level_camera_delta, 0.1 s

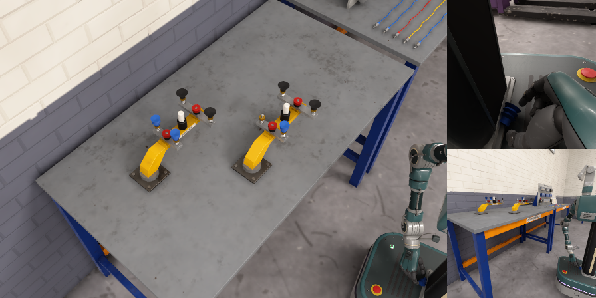R 803 1889 666, 48 79 -39, -62 0 -78, 25, tips 15 19 124, 15 75 125, 7 43 74, -10 40 66, -21 39 59. Base. Camera 2155, -1 82 58, 100 2 0

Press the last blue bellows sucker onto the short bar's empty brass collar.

R506505494500500500500t500500500i500500500r499500500l499500500 B500500500
